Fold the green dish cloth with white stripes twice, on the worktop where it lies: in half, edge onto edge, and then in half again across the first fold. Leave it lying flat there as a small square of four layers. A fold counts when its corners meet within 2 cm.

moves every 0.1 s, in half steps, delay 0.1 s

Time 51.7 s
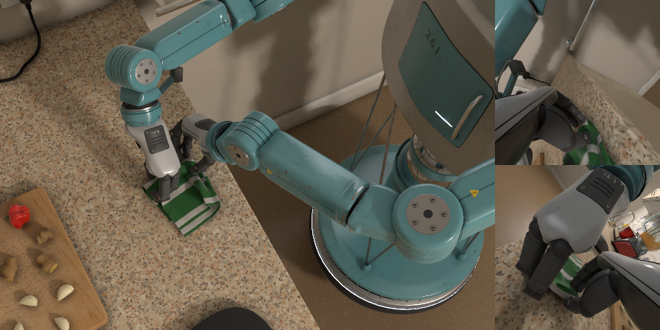C563 R475791390482598490548500412017t515531624i521562625m504563625e520749462 L489791400472594481555500416020t515471624i522436626m504435625e573734350

Rt500498501
hold
Rt500504500i500496500m500496500 Lt500495500i500506500m500505500
Rt500505500
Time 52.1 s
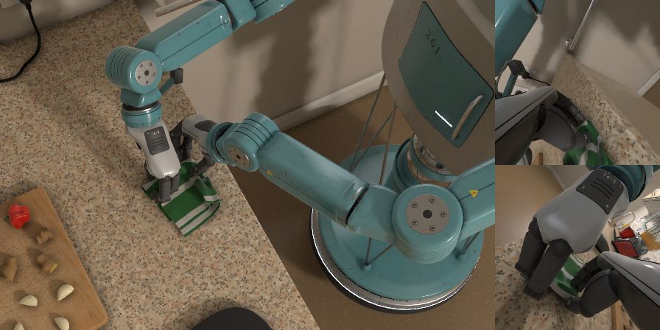C563 R475791390482598490548500412017t515531624i521563625m504563625e520749462 L489791400472594481555500416016t515469624i521438626m504437625e573734350

Rt500505500i500496500m500496500 Li500506500m500505500
Rt500504500i500495500m500496500 Lt500496500i500506500m500505500
Rt500504500m500496500 Lt500496500i500506500m500505500
Rt500504500i500495500m500495500 Lt500496500i500506500m500505500
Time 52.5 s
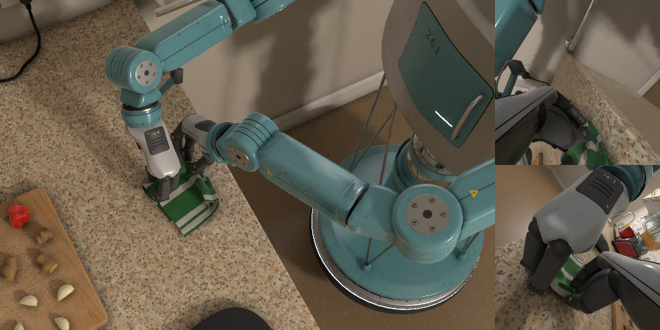C563 R475791389482598490548500412008t515535624i521558625m504558625e520749462 L489791400472594481555500416006t515464624i521444626m504443625e573734350

Rt500504500i500495500m500495500 Lt500495500i500507499m500505500
Rt500505500i500495500m500495500 Lt500495500i500507499m500505500
Rt500505500i500494500m500495500 Lt500495500i500507498m500505500
Rt500505500i500494500m500495500 Lt500493500m500505500
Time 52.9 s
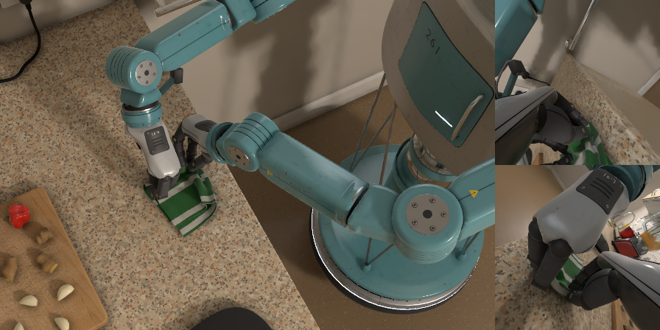C563 R475791390482598490548500412000t515539625i521554626m504553625e520749462 L489791400472594481555500416000t515462625i522449626m504449626e573734350

Rt500507500i500493499m500495500 Lt500492499m500505499
Ri500493498m500495500 Lt501495498i499503499m500501499
Rt500507498i499494498m500498499 Lt501490497i498507498m500503499
Rt501513496i499490496m500494497 Lt502486495i498509497m501504498
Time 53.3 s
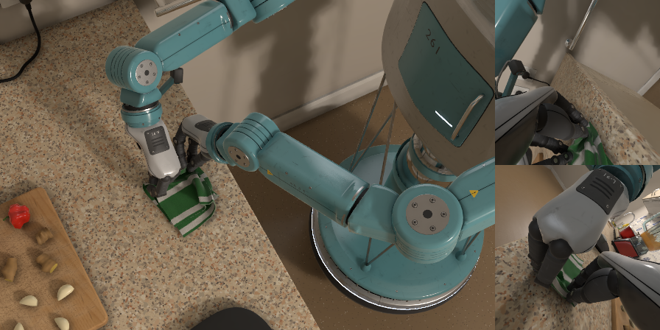C563 R475791389482598490548500412000t515539626i522552626m504550627e520749462 L489791400472594481555500416000t514461626i522449626m504451625e573734350

Rt501517494i498488495m500493496 Li499510496
hold
Rt501517495i498489496
hold
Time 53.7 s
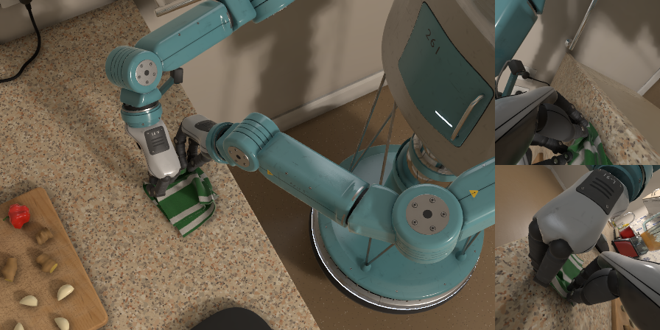C563 R475791390482598490548500412000t515539626i522552626m503549626e520749462 L489791400472594481555500416000t515460625i522449626m505451626e573734350

hold
R499500504 L499498504
R494498508 L494496508
R490498516 L492498514
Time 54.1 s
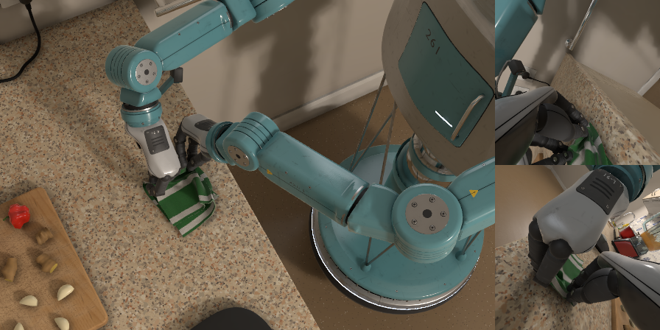C563 R475791390482598490548500412000t515539626i522551626m503549626e519749463 L489791401472594481555500416000t515460625i522449626m505451626e573734350

R489498520 L492500517
R490500521 L492500517
R493500518 L493500516
R494500514 L496500513
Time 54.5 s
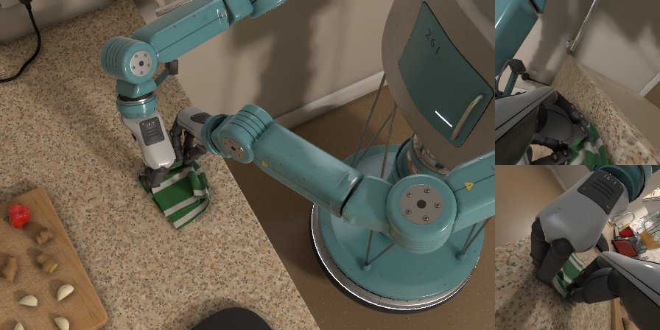C563 R473791394482598490548500412000t515539626i522551626m503549626e519750465 L487791405472594481554500416000t515460625i522449626m505451626e571734354

R493500510 L496500507
hold
R499500501 L499500501
hold
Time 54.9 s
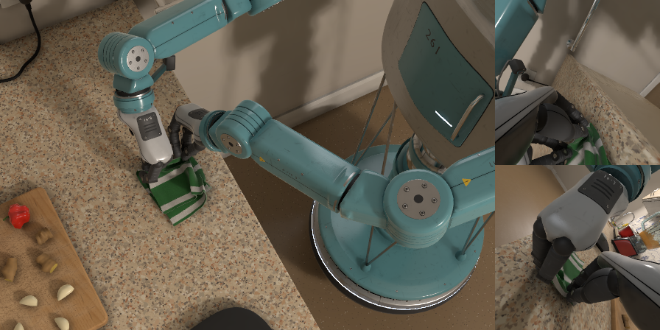C563 R472791396482598490548500412000t515539626i522551626m503549626e518750466 L486791405472594481555500416000t515460625i522449626m505451626e571734355

hold
hold
L500500503t501488496i498508497m500503498
L499500507t501492497i498504498m499500499
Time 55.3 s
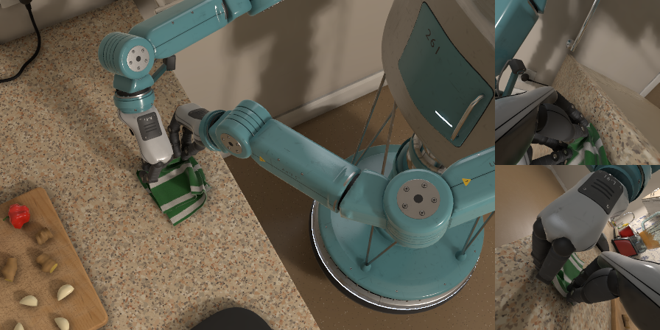C563 R472791396482598490548500412000t515539626i522551626m503549626e518750466 L486791406472594481555500416000t515460625i522449626m505451626e571734355

L497498508t501502499i499495500m499493500
L499498507t501499499i499498500m500496500
L499498507t501505499i500493499m500491500
L500496506t501511500i500489499m500489500
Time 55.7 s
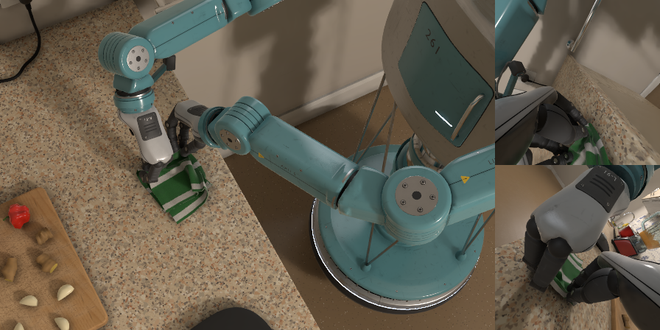C563 R472791396482598490548500412000t515539626i522551626m503549626e518750466 L486790407472594481555500416000t515461624i521446626m504445625e570734357

L506478503499500501500t500510500i500490500m500491500
L516458496t500502500i500498500m500499500e504470473
L531444477500494500500t500502500i500498500m500498500e514460449
L544442456503488497500t500502500m500498500e525462432
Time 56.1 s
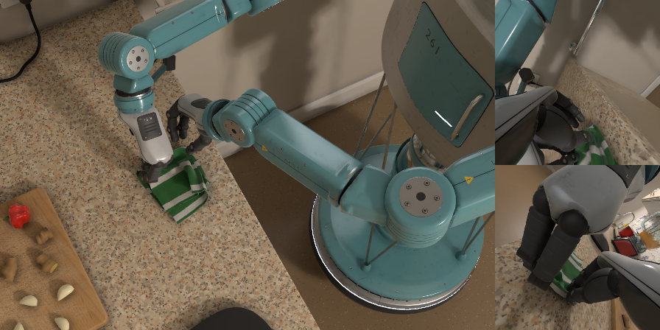C563 R472791396482598490548500412000t515539626i522551626m503549626e518750466 L489783406471594480556500417015t515468624i521438625m504438625e571729351

R499500501492500497500 L545456438507480493500i500497500e534470429
R499500504482500496500 L540472429508474489500m500498500
R499502507477500494500 L531486432508470489500
R497502506476500493500 L521494442508466489500t500501500i500499500m500499500
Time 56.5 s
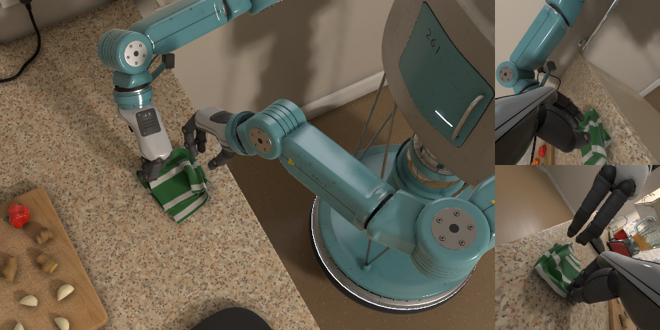C563 R472791396485597480548489413000t515539626i522551626m503549626e519752469 L498776393480596481569501428021t515471624i521435625m504435625e579724338

R497500506475500494500 L513498450510466490500
R499502504475502494500 L508498458510466490500t500502500i500498500m500499500
R499502504477502494500 L504500465510466493500
R499502504477502494500 L501500467510464493500m500499500
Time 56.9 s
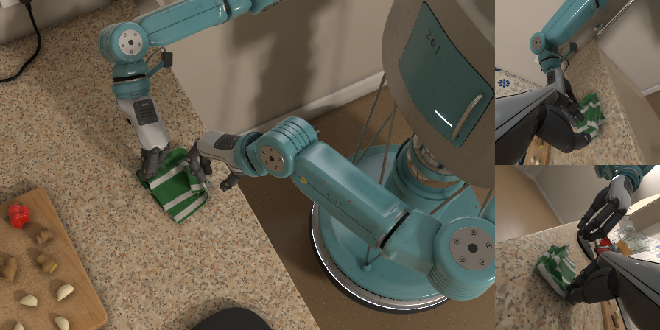C563 R471791396489592463547472416000t515539626i522551626m503549626e520756472 L501776384490598485585500447024t515472624i521434625m504434625e583724333

R499502504476502493500 L499502470508464494500m500499500
R499502504477502494500 L497502475508464494500t500501500i500499500m500499500
R500502503486502497500 L496502479508464497500m500499500
R501502501494500497500 L493500482507464499500m500499500e500498500
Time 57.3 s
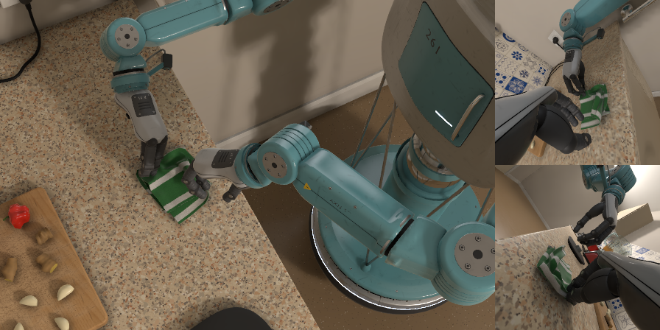C563 R471791397492586450544458421000t515539626i522551626m503549626e522760474 L501776378497600491597500475026t515473624i521433625m504433625e584725332

L491500486507466499500e496496504
L490502487507466499500t500501500i500499500m500499500e493498507
L489502489507464499500
L489502492506464500500t500502500m500499500
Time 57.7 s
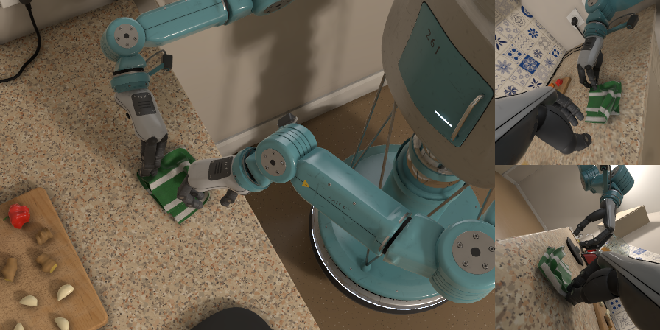C563 R471791397493586449544457421000t515539626i522551626m503549626e522760474 L499777375500600495600500497027t515474624i521432625m504432625e582725334

L486502497506464500500i500499500
L484502499504464501500m500499500
L483502500504464501500
L483502503503464503500t501501500i500499500m500499500
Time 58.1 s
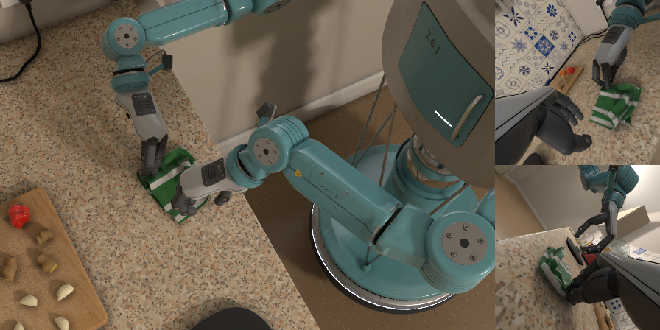C563 R471791397493586450544457421000t515539626i522551626m503549626e522759474 L496777375500600499597500524029t515475624i521431625m504431626e579726338

L484502504501470501500
L489502503500480500500
L494502500500490500500
hold
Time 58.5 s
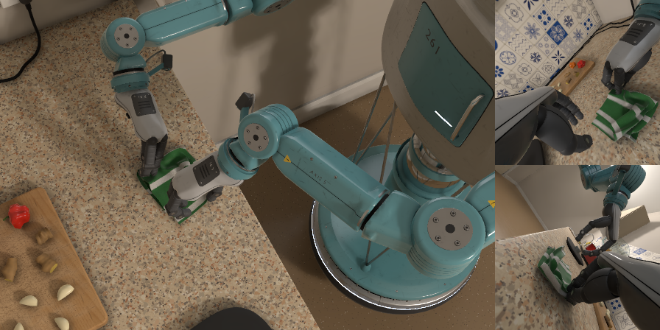C563 R471791397493586450544457421000t515539626i522551626m503549626e522759474 L493777376500600500592500539031t515476624i521430625m504430626e576726342

L500500500
hold
hold
R499500499501502499500 L503500503499510499500t500502500i500498500m500498500
